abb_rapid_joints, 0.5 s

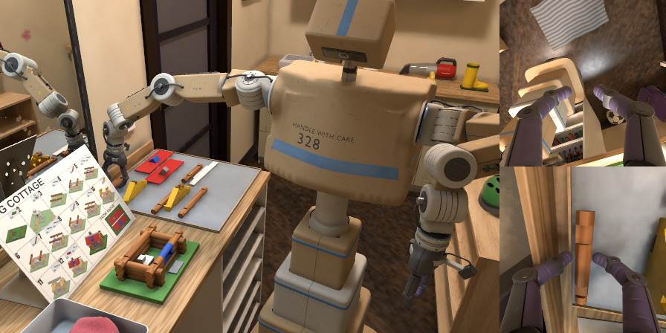R joints 64 84 -122 41 -34 30 -29, 133 -804 27, 2 -16 -99, -15 98 -16, 26, tips 0 -22 146, 0 21 147. L joints 119 39 -119 111 -72 16 -35, 372 289 208, 0 0 -100, 97 -25 0, 29, tips 0 23 146, 0 -22 147. Torso joints 524. Base. Camera 1085 265 841, -78 -40 -48, -47 88 3
T_ROB_R: MoveAbsJ [63.6,83.9,-122.2,41.4,-34.3,29.9,-29.2], vmax, fine, tool0;
T_ROB_R: g_MoveTo 26.0;
T_ROB_R: Set_thumb [0.0,-21.9,146.2];
T_ROB_R: Set_index [0.0,20.7,146.7];
T_ROB_L: MoveAbsJ [119.4,39.0,-119.1,111.5,-72.4,16.4,-35.2], vmax, fine, tool0;
T_ROB_L: g_MoveTo 28.6;
T_ROB_L: Set_thumb [0.0,22.9,145.7];
T_ROB_L: Set_index [0.0,-22.3,146.8];
Set_torso [524.2];
Set_base [0.0,0.0,0.0];

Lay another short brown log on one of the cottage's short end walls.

T_ROB_R: MoveAbsJ [63.5,83.9,-122.2,41.5,-34.2,29.8,-29.1], vmax, fine, tool0;
T_ROB_R: g_MoveTo 1.0;
T_ROB_R: Set_thumb [0.0,-2.6,139.4];
T_ROB_R: Set_index [0.0,-4.7,137.0];
T_ROB_L: Set_thumb [0.0,22.6,145.7];
T_ROB_L: Set_index [0.0,-22.4,146.7];
